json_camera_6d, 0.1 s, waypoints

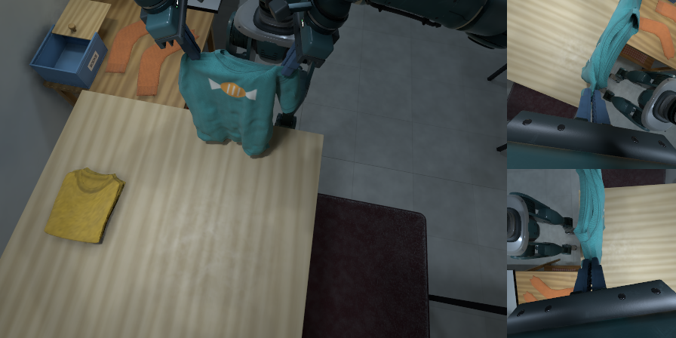R -125 -247 558, 27 31 91, 1 94 -33, 4. L 71 -212 554, -34 32 89, -2 -94 33, 5. Base. Camera 884, 4 -33 -94
{"right": {"position": [-0.125, -0.247, 0.558], "rotation": [0.963, -0.101, -0.251, 0.013, 0.944, -0.329], "gripper": 0.004}, "left": {"position": [0.071, -0.212, 0.554], "rotation": [-0.941, -0.095, -0.324, -0.018, -0.944, 0.330], "gripper": 0.005}, "base": [0.000, 0.000, 0.000]}

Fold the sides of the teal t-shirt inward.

{"right": {"position": [-0.121, -0.256, 0.554], "rotation": [0.962, -0.107, -0.252, 0.020, 0.945, -0.325], "gripper": 0.000}, "left": {"position": [0.074, -0.221, 0.550], "rotation": [-0.940, -0.092, -0.329, -0.021, -0.945, 0.325], "gripper": 0.004}, "base": [0.000, 0.000, 0.000]}
